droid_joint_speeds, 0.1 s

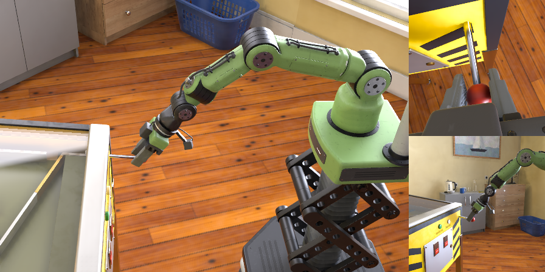R joints -5 67 -7 75 -4 3 6, 650 11 832, 57 0 -82, -1 -100 0, 33. Torso joints 230. Camera 627 1159 1875, -11 -76 -64, -99 10 6

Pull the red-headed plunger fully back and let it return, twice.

[-0.01, 0.09, 0.00, -0.15, 0.02, 0.08, 0.01, 0.41, 0.000]
